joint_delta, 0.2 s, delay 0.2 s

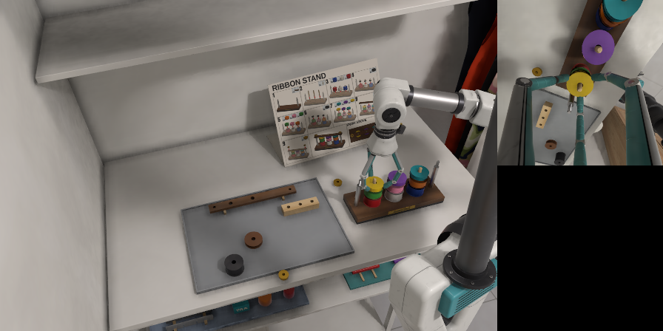R joints 95 58 -77 114 -87 101 76, 459 -210 117, 0 0 -100, -94 34 0, 48, tips 0 -31 198, 26 16 199, -26 15 199. Torso joints 257. Base. Camera -201 530 1133, 65 -31 -70, -49 -87 -7

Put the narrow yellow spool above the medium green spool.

R499506500502499500496508t500496500i504502500m496503500 B500500500
